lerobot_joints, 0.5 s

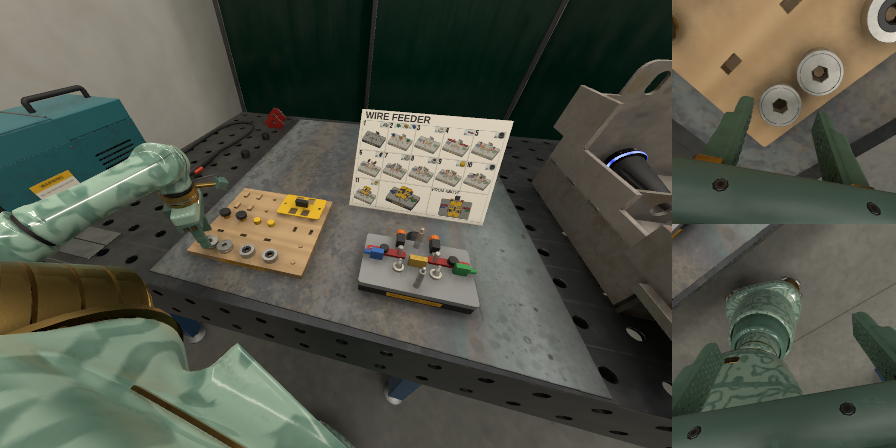R joints 135 50 -88 123 -98 126 -147, 334 -195 333, 0 0 -100, 0 -100 0, 110. L joints 135 117 -124 116 113 -118 -173, 279 554 67, 2 4 -100, -57 -82 -4, 51. Torso joints 305. Base. Head 35 44. Camera 146 47 494, 59 41 -70, 57 -82 0
{"right_j1.pos": 135.2, "right_j2.pos": 50.1, "right_j3.pos": -88.0, "right_j4.pos": 123.3, "right_j5.pos": -97.9, "right_j6.pos": 126.4, "right_j7.pos": -147.3, "right_grip.pos": 100, "left_j1.pos": 135.3, "left_j2.pos": 117.2, "left_j3.pos": -123.6, "left_j4.pos": 115.6, "left_j5.pos": 113.0, "left_j6.pos": -117.6, "left_j7.pos": -172.7, "left_grip.pos": 46, "t1.pos": 304.5, "forward.pos": 0.0, "left.pos": 0.0, "turn_left.pos": 0.0, "pan.pos": 35.0, "tilt.pos": 44.1}

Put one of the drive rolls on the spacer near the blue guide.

{"right_j1.pos": 135.3, "right_j2.pos": 50.0, "right_j3.pos": -88.0, "right_j4.pos": 123.3, "right_j5.pos": -97.9, "right_j6.pos": 126.5, "right_j7.pos": -147.3, "right_grip.pos": 100, "left_j1.pos": 148.0, "left_j2.pos": 121.5, "left_j3.pos": -129.6, "left_j4.pos": 114.9, "left_j5.pos": 114.5, "left_j6.pos": -128.8, "left_j7.pos": -172.2, "left_grip.pos": 46, "t1.pos": 304.3, "forward.pos": 0.1, "left.pos": 0.0, "turn_left.pos": 0.0, "pan.pos": 35.0, "tilt.pos": 44.1}
